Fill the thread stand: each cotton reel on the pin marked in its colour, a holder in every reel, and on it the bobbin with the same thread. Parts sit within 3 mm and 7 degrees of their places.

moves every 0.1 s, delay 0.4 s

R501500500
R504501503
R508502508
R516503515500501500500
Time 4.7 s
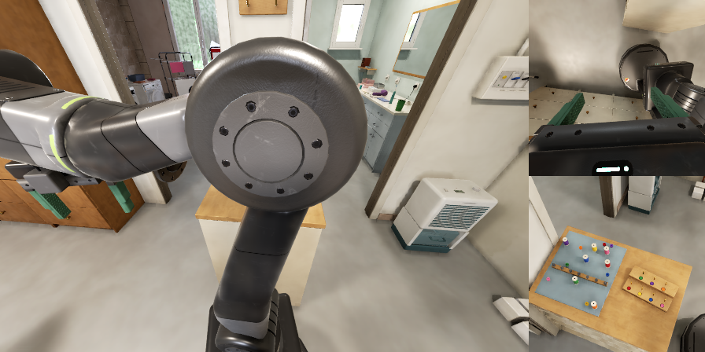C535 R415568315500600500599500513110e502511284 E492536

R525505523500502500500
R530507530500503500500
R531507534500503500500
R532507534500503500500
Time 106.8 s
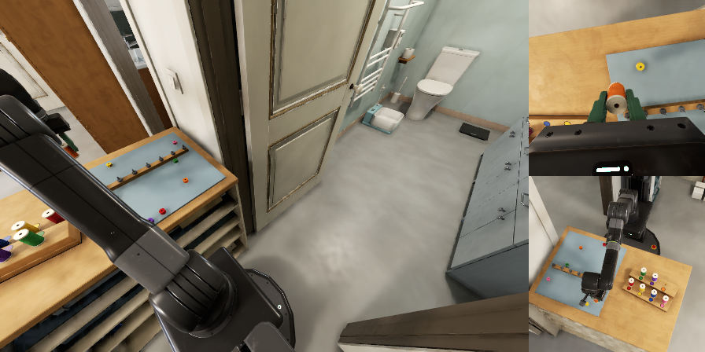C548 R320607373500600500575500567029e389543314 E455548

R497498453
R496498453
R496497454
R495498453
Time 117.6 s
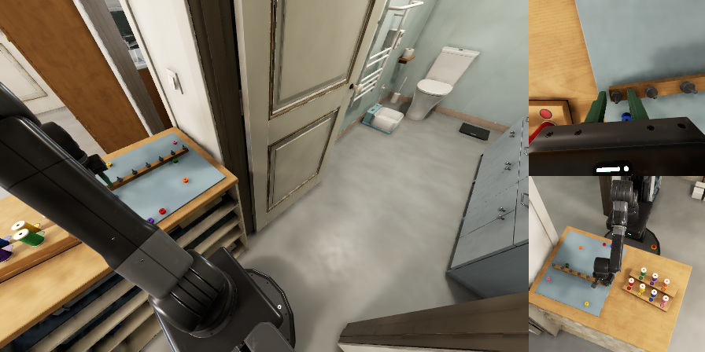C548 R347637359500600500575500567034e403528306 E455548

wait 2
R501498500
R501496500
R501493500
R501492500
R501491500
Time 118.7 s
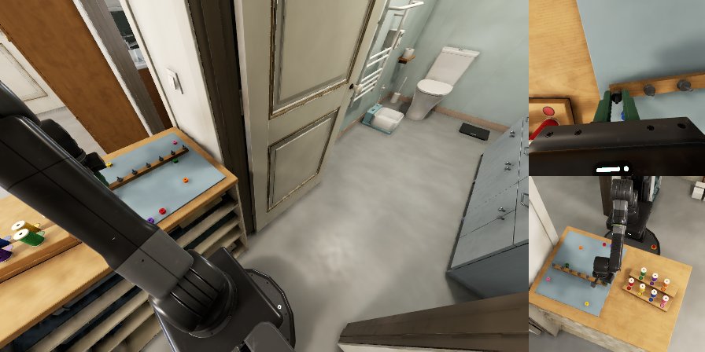C548 R347634359500600500575500567017e404527305 E455548

R498466491
R493466480
R488471469
R482481462
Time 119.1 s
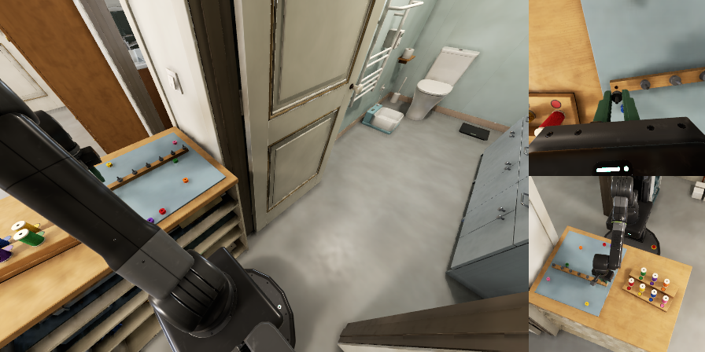C548 R347625358500600500575500567017e407524303 E455548

R479490460
R480495461
R484497463
R488499467
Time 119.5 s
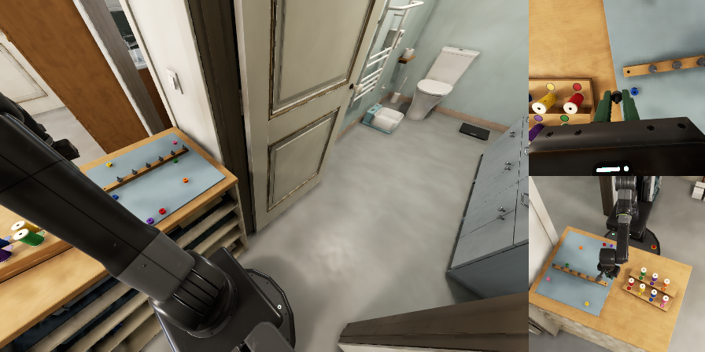C548 R340613345500600500575500567017e410520295 E455548

R490502472
R493507480
R496510487
R498510494
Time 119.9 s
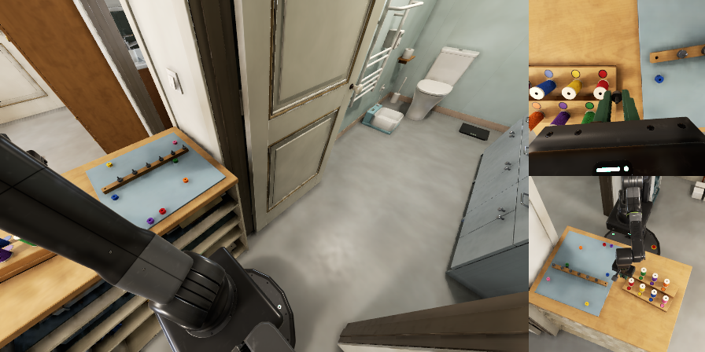C548 R333612331500600500575500567017e409520289 E455548

R500507498
R502504500
hold
hold
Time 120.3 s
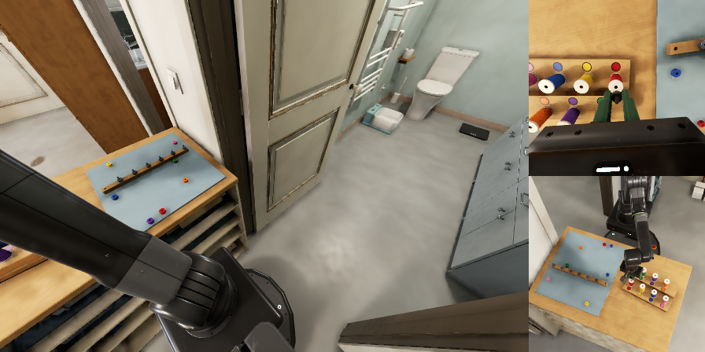C548 R331616325500600500575500567017e407520287 E455548

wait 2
R501501500
R500503500
R500504500
R501503499
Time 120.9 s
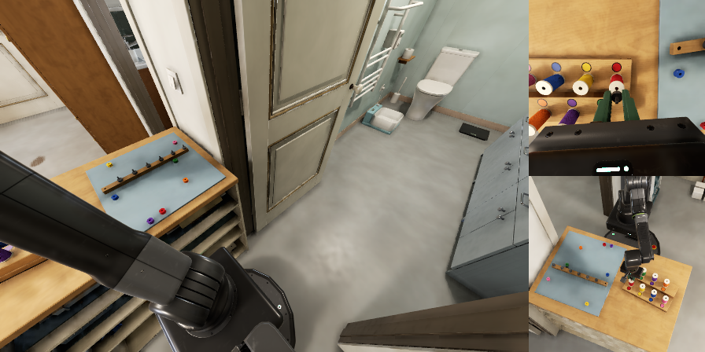C548 R331617325500600500575500567017e406521287 E455548

R501503499
R501503500
R501503500
R502502500
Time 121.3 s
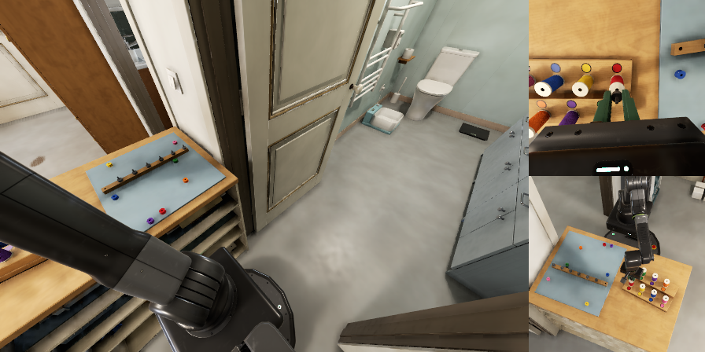C548 R330619325500600500575500567017e405521287 E455548

R502503500
R502503500
R501503500
R501502500
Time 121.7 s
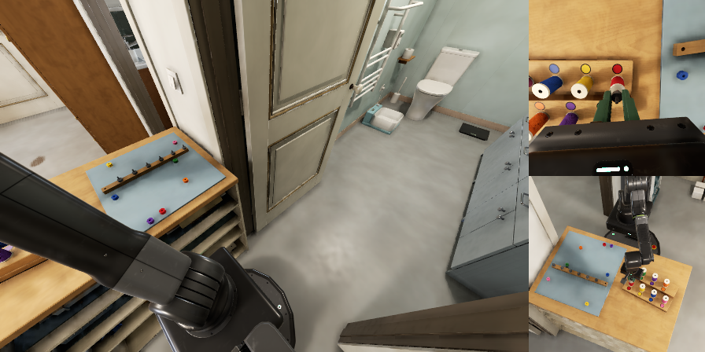C548 R330620325500600500575500567017e405522287 E455548

R501503500
R501503500
R501502500
R502501499
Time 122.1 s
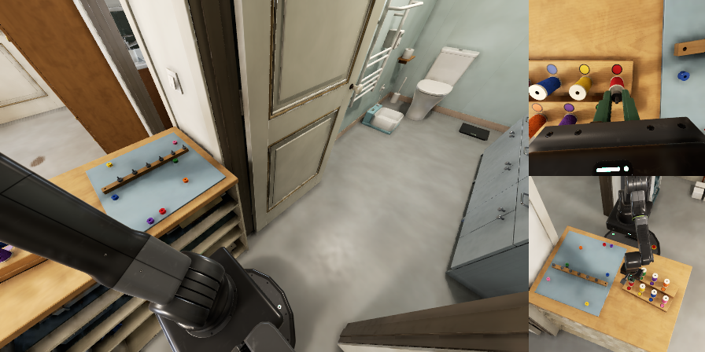C548 R330622325500600500575500567017e404522287 E455548

hold
R502500500
hold
hold
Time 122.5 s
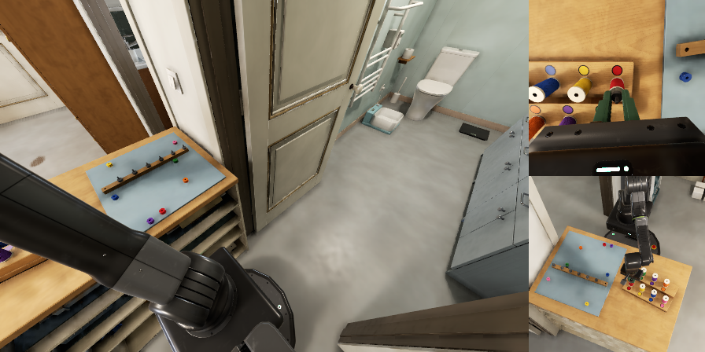C548 R330624325500600500575500567017e404522288 E455548

hold
hold
hold
R502500500
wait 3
R502500500500500500517
hold
hold
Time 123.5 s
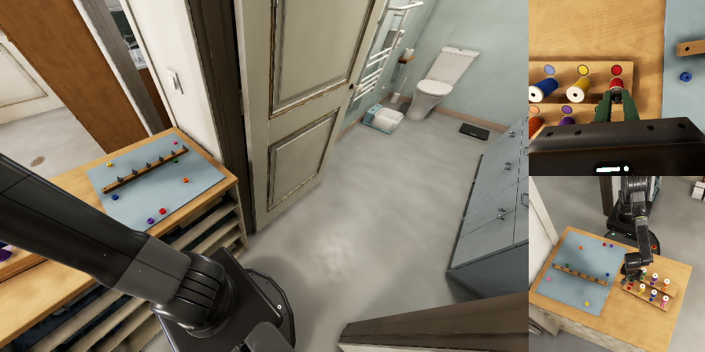C548 R331624325500600500575500567017e404522288 E455548

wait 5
R501493499
R501486500
R504478503
R508476508
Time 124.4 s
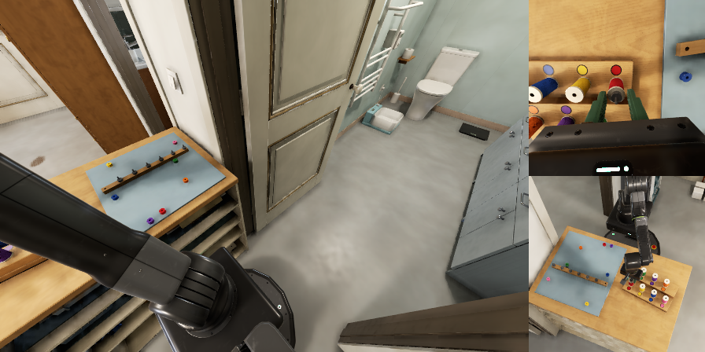C548 R331624325500600500575500567034e404522288 E455548

R514483519
R519494531
R522502539
R523506542
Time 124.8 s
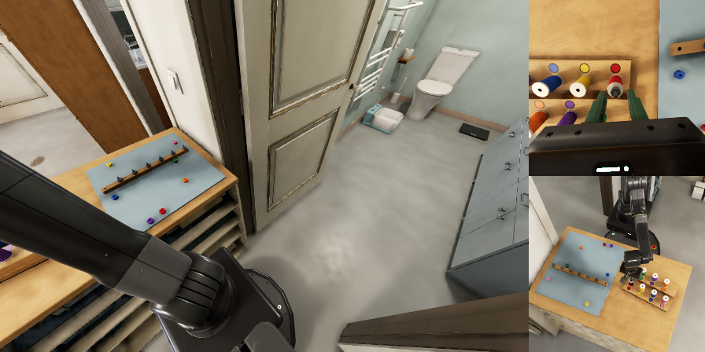C548 R332616326500600500575500567034e408520287 E455548

R524507541
R524506539
R524506538
R522507538
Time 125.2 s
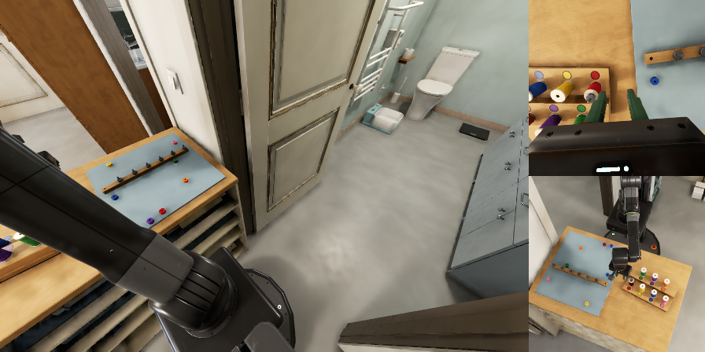C548 R341616342499600500575501567034e410520294 E455548

R519510535501500499500
R516513529
R512517519
R508520511
